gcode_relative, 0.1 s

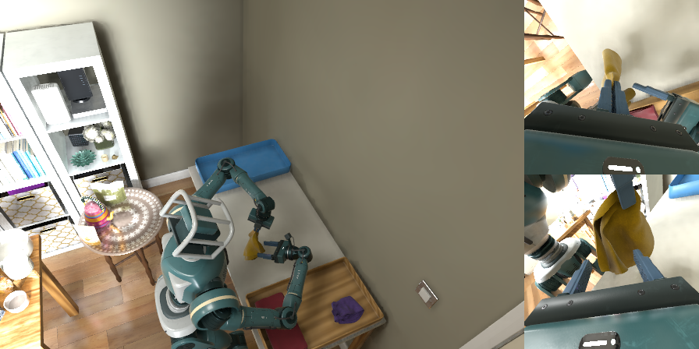R 360 72 936, -73 60 -31, 67 71 -22, 75. L 356 152 996, -13 12 -98, 74 -65 -17, 3. Base. Camera -37 -758 2451, 27 62 -73, 93 -36 4

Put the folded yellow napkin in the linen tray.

T1 G91 G1 X-2.9 Y2.7 Z-1.1
T2 G91 G1 X0.0 Y0.0 Z0.0 A0.0 B0.0 C0.0 S0.0
